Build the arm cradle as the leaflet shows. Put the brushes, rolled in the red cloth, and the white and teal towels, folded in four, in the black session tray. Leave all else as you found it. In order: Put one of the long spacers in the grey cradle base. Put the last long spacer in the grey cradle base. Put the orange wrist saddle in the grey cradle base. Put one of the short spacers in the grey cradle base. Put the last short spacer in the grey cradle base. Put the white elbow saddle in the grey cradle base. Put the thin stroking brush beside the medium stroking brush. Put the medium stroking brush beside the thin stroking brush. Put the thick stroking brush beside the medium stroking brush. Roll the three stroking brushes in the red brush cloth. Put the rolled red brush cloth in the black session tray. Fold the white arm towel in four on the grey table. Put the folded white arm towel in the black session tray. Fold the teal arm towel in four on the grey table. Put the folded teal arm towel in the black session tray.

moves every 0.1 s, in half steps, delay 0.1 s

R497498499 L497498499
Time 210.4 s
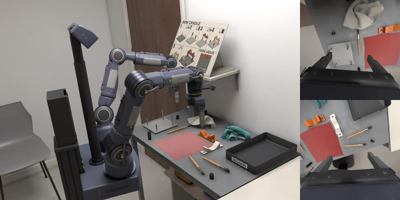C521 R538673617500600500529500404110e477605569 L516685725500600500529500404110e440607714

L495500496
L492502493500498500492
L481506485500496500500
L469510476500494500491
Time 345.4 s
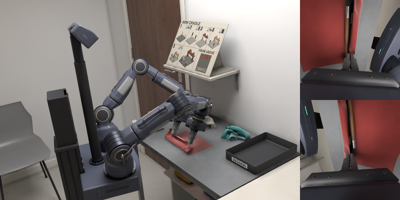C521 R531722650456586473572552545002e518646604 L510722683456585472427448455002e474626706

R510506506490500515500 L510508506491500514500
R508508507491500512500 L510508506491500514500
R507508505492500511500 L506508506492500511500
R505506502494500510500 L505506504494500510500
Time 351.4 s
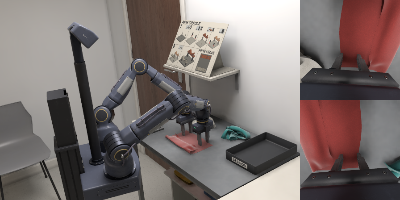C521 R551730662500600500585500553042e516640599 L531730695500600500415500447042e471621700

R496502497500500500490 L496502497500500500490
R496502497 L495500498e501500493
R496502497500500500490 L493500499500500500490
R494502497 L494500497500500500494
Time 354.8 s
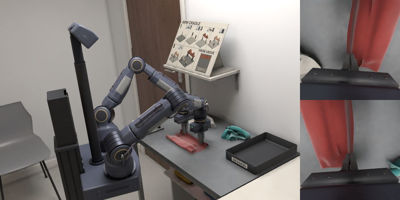C521 R547727659500600500585500553002e514636596 L527727693500600500415500447002e467618699

R494486497 L490484494501500497500
R491478496503500496500 L487478493503500496500
R488474495503500496500 L486476494503500496500
R487472493502500495500 L485474492504500495500
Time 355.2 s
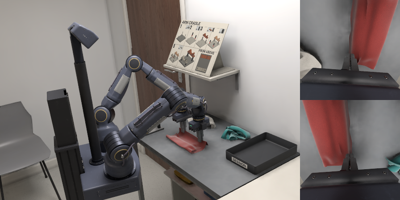C521 R546723658503600502585496553002e512632593 L525723692503600501415503447002e463614698

R485472492503500494500 L482474492504500495500
R483474489505500493500 L482476487503500494500
R480478488505500493500 L481478485505500493500
R479482486505500493500 L479480486505500493500
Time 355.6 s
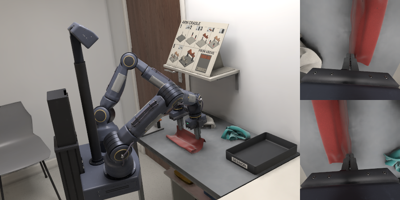C521 R542718656508600505584490553002e507626589 L521718689508600505415509448002e457609696

R481482485505500493500 L479482486505500493500
R478482485504500491500 L480484488506500490500
R478486485504500491500 L480488488506500490500
R476492486506500490500 L477490487506500490500
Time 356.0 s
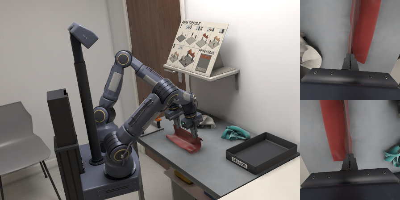C521 R538715653515598509583483552002e502620584 L517715687515599509416517448002e450605693

R476496486506500490500 L475494486507500492500
R475496486506500490500 L475496486506500490500
R477498487508500489500 L475498484506500490500
R477502487508500489500 L475500484506500490500
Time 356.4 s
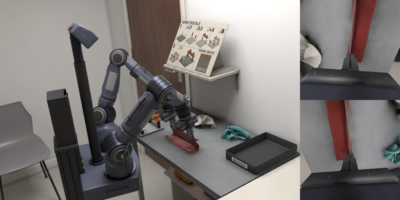C521 R533714650523596514582473551002e496615581 L512714683522597513418526449002e445602690

R476504486506500490500 L475504484508500489500
R475504486506500490500 L476508486508500489500
R476508486506500490500 L479510486508500489500
R479510486506500490500 L480512488506500490500
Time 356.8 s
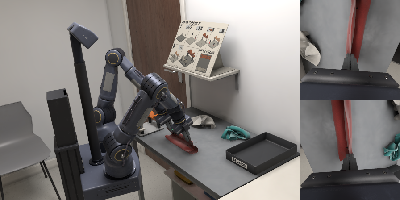C521 R528716647530594519579465550002e491611579 L507716680530594519420535451002e441601683

R480512488506500490500e488490499 L480512488506500490500
R482512492506500490500e492494502 L483510489506500490500
R486510494505500493500e491494505 L486510491505500493500
R491506496503500496500 L491506496
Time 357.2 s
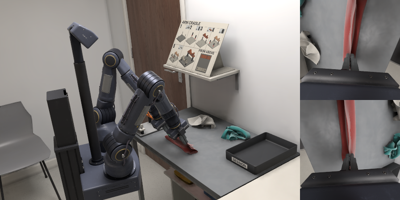C521 R524718646536591523577458548002e489609579 L504718678536591522423542452002e440600675

R495502498501500497500 L494502497501500497500
R497500499
hold
hold
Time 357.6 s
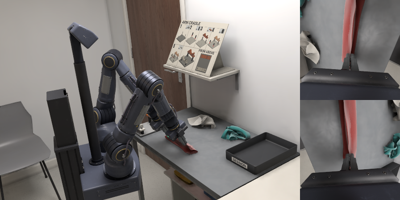C521 R524719645537590523576456548002e488609580 L503719677537590523424544452002e439600672

hold
Le498500488
Le497502477
hold
L497500499e496502480
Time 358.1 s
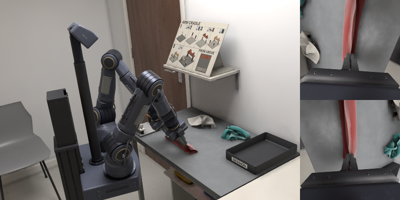C521 R524719645537590523576456548002e488609580 L503719678537590523424544452002e438600669

R497500499501500497500 L496500497502500499500e495502478
R496502497503500496500 L494502497503500496500
R491504496504500495500 L492506498502498495500
R490506494503500494500 L491508496503500494500
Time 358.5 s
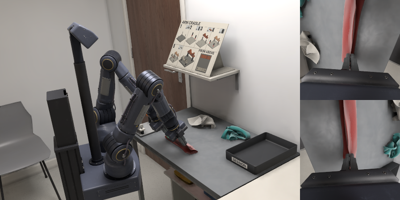C521 R523719645539589524576454547002e487609580 L502719677539589524424545453002e437601663

R489508492504500491500 L487510493505500493500
R488510491504500491500 L486510491505500493500
R486512491504500491500 L488510491507500492500
R487514493505500493500 L489512492506500490500
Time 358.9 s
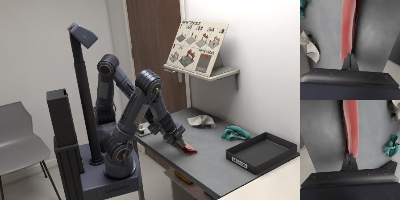C521 R521722643544586527573448546002e488609581 L500722675543586527427551454002e434605648

R487514493505500493500 L487514493504500491500
R488510495505500493500 L488512495503500494500
R490508499505500493500 L491510496503500494500
R493506499e512508505 L493508499
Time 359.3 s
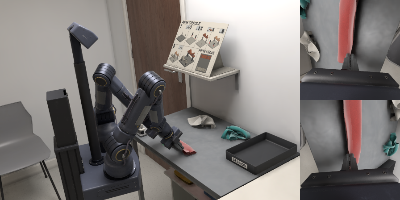C521 R519725642548582530570443543002e492611581 L498725674548582530430557456002e431613633

R495504498501500497500e506504506 L496504500501500497500
R497502499e504504503 L496502502
R497502499502500499500e503502501 L496500500502500499500
hold
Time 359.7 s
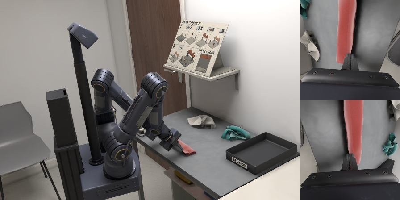C521 R518726641550581531569441543002e493612582 L498726674550581531431559457002e430615629

hold
hold
hold
hold
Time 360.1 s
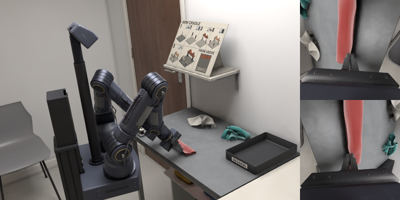C521 R518726641550581532568441543002e493612582 L497726674550581531431559457002e430615629

hold
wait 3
R498498501
hold
hold
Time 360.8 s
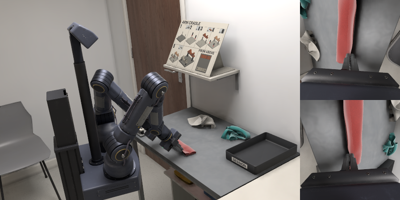C521 R518726641550581532568441543002e493612582 L497726674550581531431559457002e430615629

hold
R498498501500500500515 L498498501500500500512
R498498501500500500512
hold
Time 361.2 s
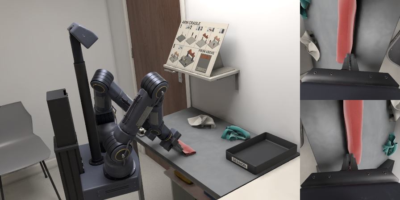C521 R518726641550581532568441543002e493612582 L497726674550581531431559457009e430615630

hold
hold
hold
L498500501
